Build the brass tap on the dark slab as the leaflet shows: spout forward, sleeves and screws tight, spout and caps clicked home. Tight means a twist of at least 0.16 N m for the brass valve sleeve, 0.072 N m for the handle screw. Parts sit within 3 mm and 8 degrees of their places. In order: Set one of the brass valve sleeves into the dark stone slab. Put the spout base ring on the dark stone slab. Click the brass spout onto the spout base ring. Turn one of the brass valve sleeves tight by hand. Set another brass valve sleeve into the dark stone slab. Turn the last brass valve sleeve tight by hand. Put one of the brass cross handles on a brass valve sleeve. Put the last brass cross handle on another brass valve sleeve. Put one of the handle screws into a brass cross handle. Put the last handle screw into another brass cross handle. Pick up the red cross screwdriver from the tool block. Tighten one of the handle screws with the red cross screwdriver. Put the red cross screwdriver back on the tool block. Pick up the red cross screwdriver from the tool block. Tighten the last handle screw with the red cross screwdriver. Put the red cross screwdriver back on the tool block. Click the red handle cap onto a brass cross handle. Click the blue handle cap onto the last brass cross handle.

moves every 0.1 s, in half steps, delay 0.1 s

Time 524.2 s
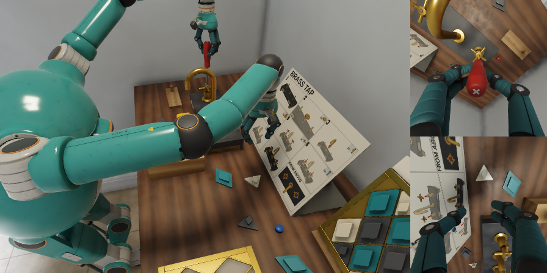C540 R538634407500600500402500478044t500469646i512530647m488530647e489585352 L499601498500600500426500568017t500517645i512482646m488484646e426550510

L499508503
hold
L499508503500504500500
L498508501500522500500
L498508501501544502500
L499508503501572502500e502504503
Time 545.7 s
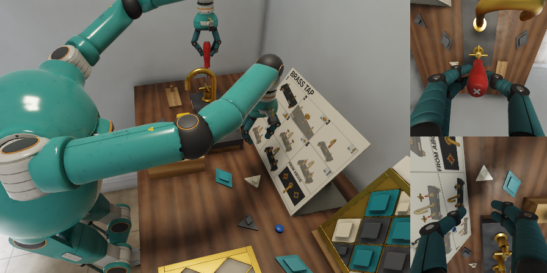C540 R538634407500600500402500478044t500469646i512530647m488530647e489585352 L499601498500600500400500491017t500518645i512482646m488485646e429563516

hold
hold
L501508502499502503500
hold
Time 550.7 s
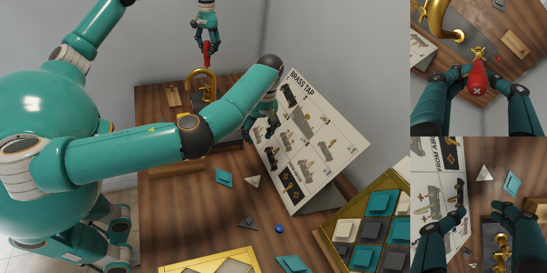C540 R539634407500600500402500478044t500469646i512530647m488530647e489585352 L499600498499600500426500568018t500518645i512482646m488484646e426550510

Lt500489496i500512496
L500502500m500505498
L500506500t500490496
L500506500t500490497i500511496
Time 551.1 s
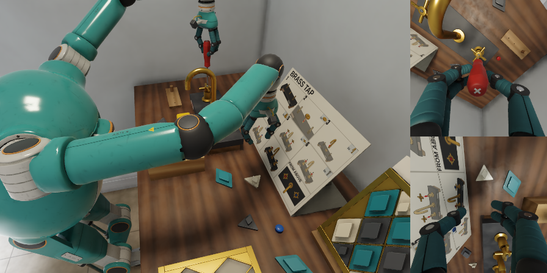C540 R539634407500600500402500478044t500469646i512530647m488530647e489585352 L499600498500600500426500568019t500519645i512481646m488484646e426550510

L500506500
L500506500m500504499
L500506500
hold
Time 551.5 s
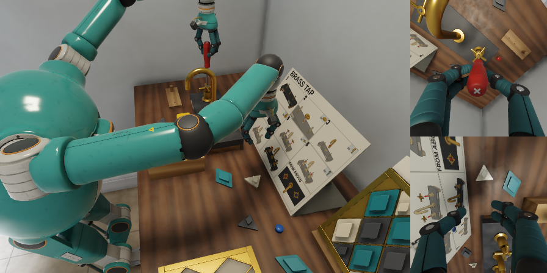C540 R538634407500600500402500478044t500469646i512530647m488530647e489585352 L499601498500600500426500568019t500519646i512481646m488484646e426550510

L502508499
hold
L501506502
hold
L501506502500506500500
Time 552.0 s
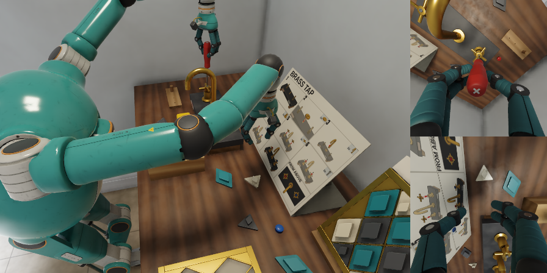C540 R539634407500600500402500478044t500469646i512530647m488530647e489586352 L499601498500600500426500568019t500519646i512481646m488484646e426550510

L498506501500538500500
L498506501500572500500e500504504
L498506501498588501500
L499506498498592501500
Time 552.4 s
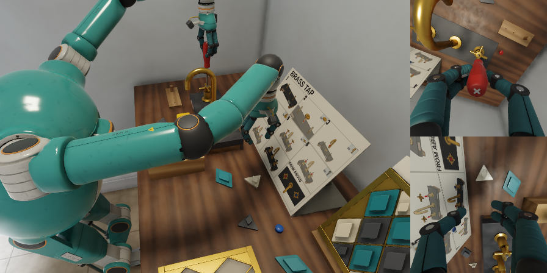C540 R539634407500600500402500478044t500469646i512530647m488530647e489585352 L499601498500600500463500593019t500519646i512481646m488484646e426551511

L498504501500592500500
L498504501500592500500
L500504500500594500500e502506503
L500506500500588500500
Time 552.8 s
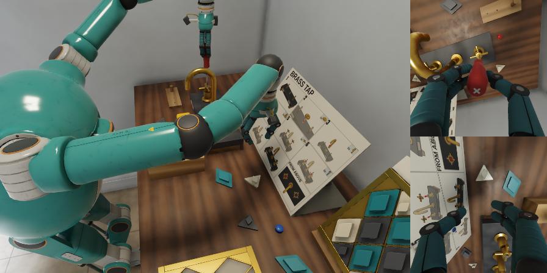C540 R539634407500600500402500478044t500469646i512530647m488530647e489585352 L499601498500600500531500595019t500519646i512481646m488484646e426553512

L502506499500556500500
hold
hold
hold
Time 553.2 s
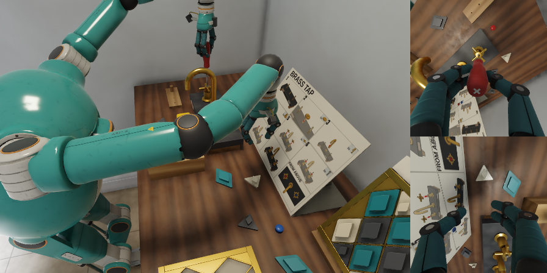C540 R539634407500600500402500478044t500469646i512530647m488530647e489585352 L499601498500600500553500585019t500519646i512481646m488484646e427554513

L498504501499540503500
L498504501499578503500
L500506500500592500500
L500506500500592500500e500506504
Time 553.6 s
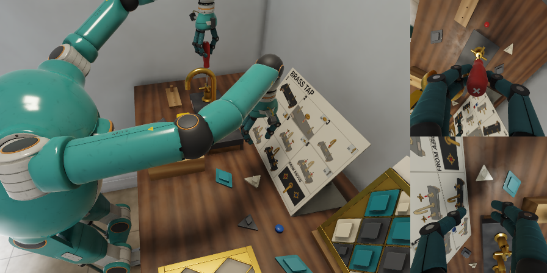C540 R539634407500600500402500478044t500469646i512530647m488530647e489585352 L499601498500600500585500553019t500519646i512481646m488484646e427555513

L500506500498592501500
L500506500498592501500
L499508503500592500500
L501508502500586500500
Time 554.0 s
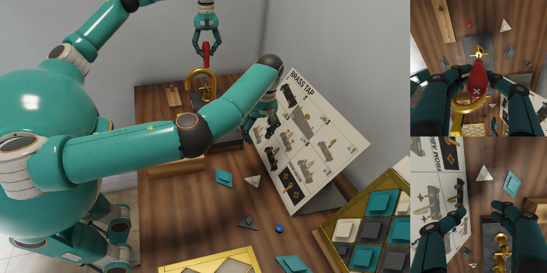C540 R539634407500600500402500478044t500469646i512530647m488530647e489585352 L499601498500600500599500487019t500519646i512481646m488484646e427557514

L500506500500554500500
L500506500501520502500
hold
hold
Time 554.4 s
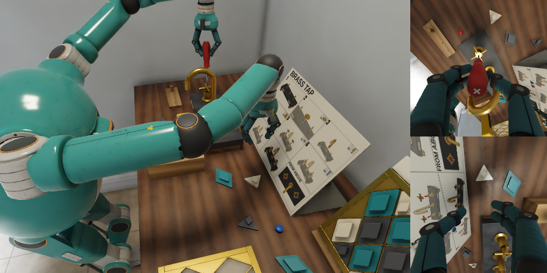C540 R539634407500600500402500478044t500469646i512530647m488530647e489585352 L499601498500600500593500463019t500519646i512481646m488484646e428558514

L499508503498538501500e498500501
L499508503498576501500
L499506503500590500500
L501506502500592500500
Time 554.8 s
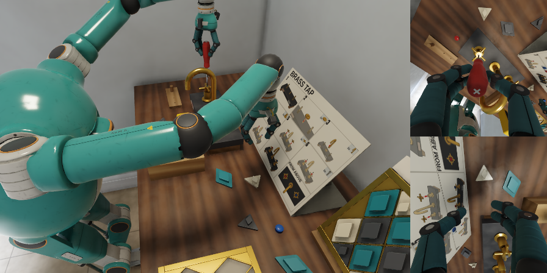C540 R538634407500600500402500478044t500469646i512530647m488530647e489585352 L499601498500600500568500427019t500519646i512481646m488484646e428558515

L500508500500594500500
L500508500500594500500e501504502
L498506501501592502500
L499506503499586503500
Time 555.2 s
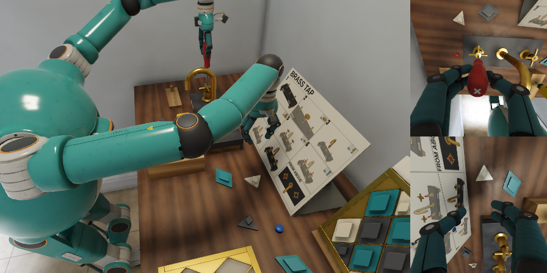C540 R538634407500600500402500478044t500469646i512530647m488530647e489585352 L499601498500600500505500400019t500519646i512481646m488484646e428559515

L501508502498554501500t500490496i500510497m500503499
L500508500500518500500
hold
L501506502
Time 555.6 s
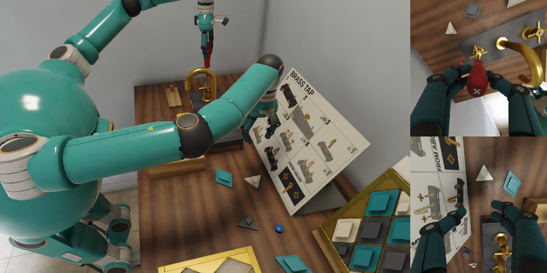C540 R538634407500600500402500478044t500469646i512530647m488530647e489585352 L499601498500600500481500402019t500518645i512481646m488484646e428560515

L501506502
L500506500500506500500
L500506500500538500500
L500506500499572503500
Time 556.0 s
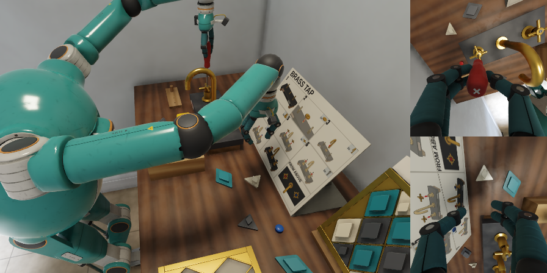C540 R539634407500600500402500478044t500469646i512530647m488530647e489585352 L499601498500600500469500405019t500518645i512481646m488484646e428561515

L500506500499590503500
L501506502500594500500e501504502
L501506502500592500500
L498506501498592501500
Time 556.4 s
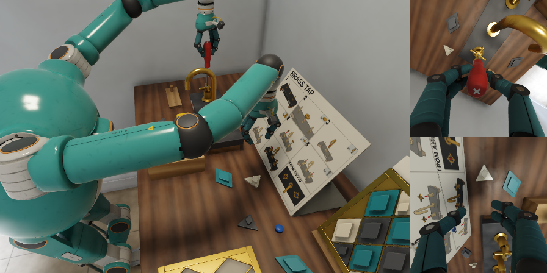C540 R539634407500600500402500478044t500469646i512530647m488530647e489585352 L499601498500600500416500445019t500518645i512481646m488484646e429562516

L500506500498592501500
L501506502500586500500
L500506500501554502500
L500506500501520502500
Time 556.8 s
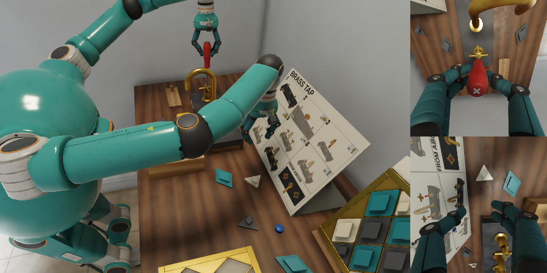C540 R539634407500600500402500478044t500469646i512530647m488530647e489585352 L499601498500600500400500499019t500518645i512481646m488484646e429563516

hold
hold
L501504502
L501502502
L500498500
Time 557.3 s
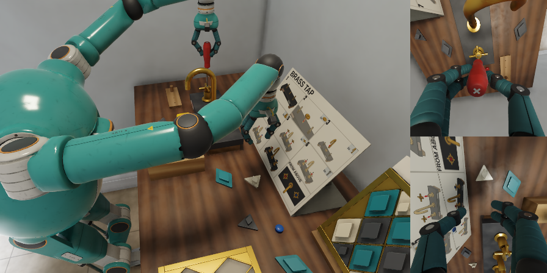C540 R539634407500600500402500478044t500469646i512530647m488530647e489585352 L499601498500600500400500501019t500518645i512481646m488484646e430563516

L500494500
L502492499
L501492497500496500500
L499494498500478500500e498490497
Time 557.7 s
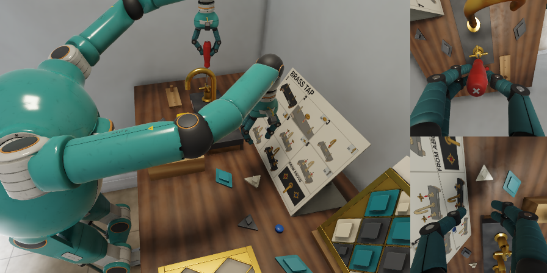C540 R539634407500600500402500478044t500469646i512530647m488530647e489585352 L499600498499600500400499501019t500518645i512481646m488483646e430563515

L500498500500454500500
L501498502500426500500
L500498500500406500500
L500500500500398500500
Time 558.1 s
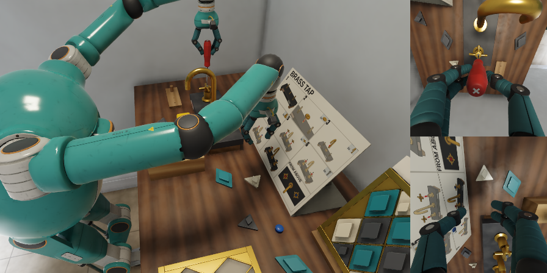C540 R539634407500600500402500478044t500469646i512530647m488530647e489585352 L499599498499600500409499459019t500518645i512481646m488483646e430561515

L500500500500396500500e496488498
L501500502500394500500
L501500502502396499500
L500502500501394502500
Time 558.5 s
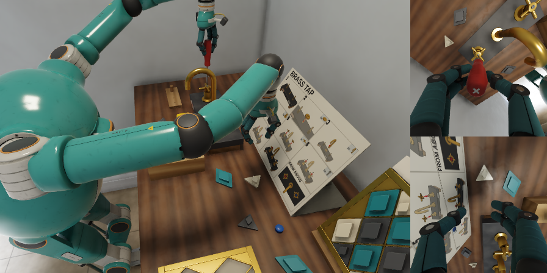C540 R539634407500600500402500478044t500469646i512530647m488530647e489585352 L499599498500600500464499407019t500518645i512481646m488483646e429560514

L500498500500396500500
L502500499500396500500e497488495
L500500500500394500500
L500498500503394501500
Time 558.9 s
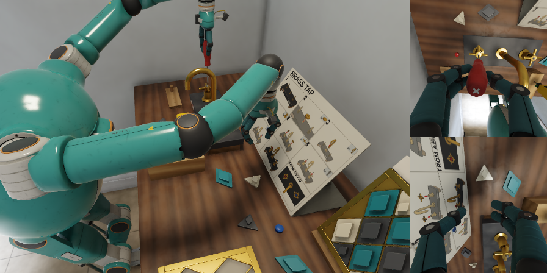C540 R539634408500600500402500478044t500469646i512530647m488530647e489586352 L499600498499600499541500409019t500518645i512481646m488483646e428558514

L500498500503396501500
L500502500500396500500
L500500500500396500500e496488498
L500500500500394500500
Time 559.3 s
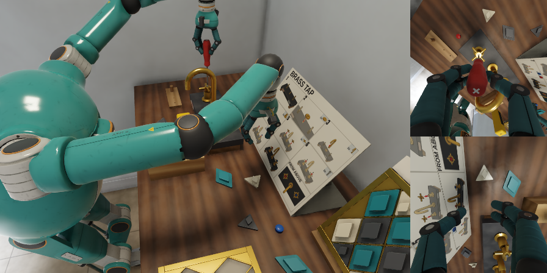C540 R539634407500600500402500478044t500469646i512530647m488530647e489585352 L499600498499600500594501466019t500518645i512481646m488483646e428556513

L500500500500396500500
L498506501501394502500
L502498499502396499500
L500498500500396500500e496486493
